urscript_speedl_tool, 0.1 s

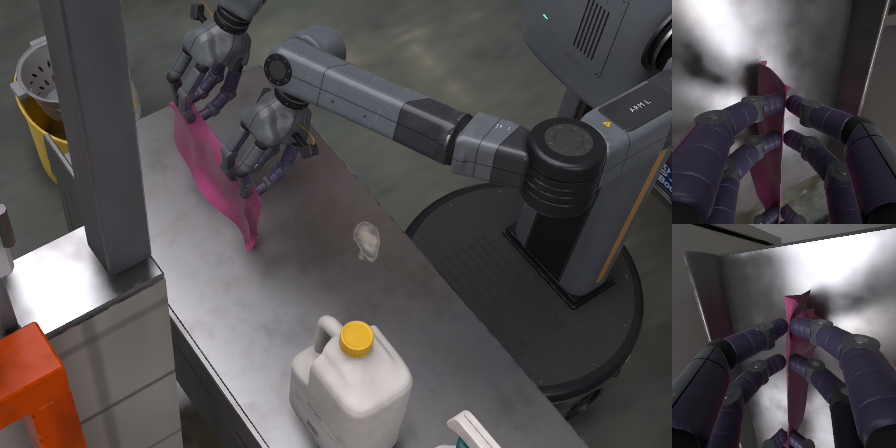R -148 1486 1263, -38 89 -25, 74 45 49, 0, tips 22 -4 177, 22 15 177, -22 12 177, -22 -7 177. L -44 1486 1109, -37 89 -25, -74 -45 -50, 0, tips 21 10 176, 22 -8 176, -22 -9 176, -22 8 177. Camera 2453, 6 82 57, 100 -7 0

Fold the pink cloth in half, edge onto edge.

speedl(in_tool([-0.002, 0.193, 0.011, 0.28, -0.04, 0.02]), a=5) # right
rq_move(255) # right
set_thumb([0.000, 0.000, 0.000]) # right
set_index([0.000, 0.000, 0.000]) # right
set_middle([0.000, 0.000, 0.000]) # right
set_ring([0.000, 0.000, 0.000]) # right
speedl(in_tool([0.001, -0.196, 0.005, -0.24, -0.03, -0.01]), a=5) # left
rq_move(255) # left
set_thumb([0.000, 0.000, 0.000]) # left
set_index([0.000, 0.000, 0.000]) # left
set_middle([0.000, 0.000, 0.000]) # left
set_ring([0.000, 0.000, 0.000]) # left
